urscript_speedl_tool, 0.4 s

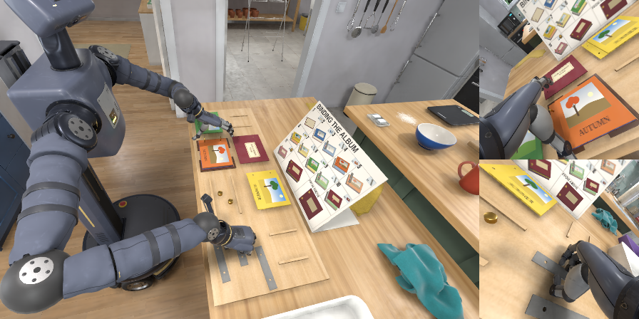R 51 719 324, 1 100 0, 96 -1 26, 11, tips 17 28 107, 18 64 108, 6 44 74, -10 40 66, -21 39 60. L -68 649 770, 3 100 -3, -97 2 -22, 96, tips 15 35 107, 21 -129 108, 5 -130 109, -13 -130 105, -30 -124 84. Base. Camera 725, 5 71 71, 100 -7 0

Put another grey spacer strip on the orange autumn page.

speedl(in_tool([0.000, 0.000, 0.001, 0.00, 0.00, 0.00]), a=5) # right
rq_move(236) # right
set_thumb([-0.001, 0.006, -0.004]) # right
set_index([-0.001, -0.006, -0.004]) # right
set_middle([0.000, 0.000, -0.005]) # right
set_ring([0.000, -0.002, -0.005]) # right
set_little([-0.001, 0.000, -0.005]) # right
speedl(in_tool([0.000, 0.000, 0.000, 0.00, 0.00, 0.00]), a=5) # left
rq_move(0) # left
set_thumb([0.000, 0.000, 0.000]) # left
set_index([0.000, 0.000, 0.000]) # left
set_middle([0.000, 0.000, 0.000]) # left
set_ring([0.000, 0.000, 0.000]) # left
set_little([0.000, 0.000, 0.000]) # left
set_base([0.000, 0.000, 0.000])
